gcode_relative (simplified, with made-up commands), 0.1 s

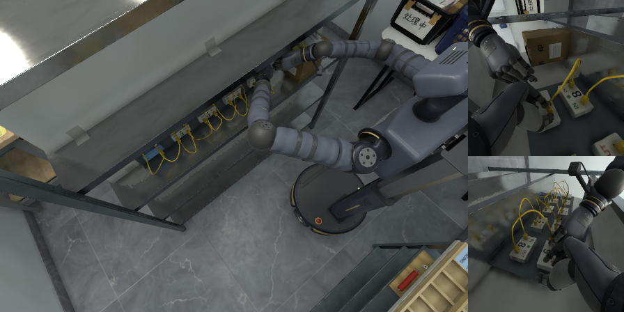R 649 71 1094, 82 4 -57, -5 100 0, 13, tips 15 27 125, 15 67 125, 6 43 74, -10 41 66, -21 39 60. L 668 182 1086, 83 6 -55, -4 100 4, 2, tips 16 -35 124, 16 -59 125, 7 -45 65, -10 -42 57, -21 -42 52. Base. Camera 44 673 2026, 34 -15 -93, -57 -81 -8

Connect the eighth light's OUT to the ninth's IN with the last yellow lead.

T1 G91 G1 X0.0 Y0.0 Z0.0 A0.0 B0.0 C0.0 S13.1
T2 G91 G1 X2.4 Y0.6 Z0.0 A0.0 B0.0 C0.0 S0.0
T2 M100 (thumb) 0.1 -2.4 -1.2
T2 M100 (index) 1.0 3.1 -2.1
T2 M100 (middle) 0.0 0.0 -1.9
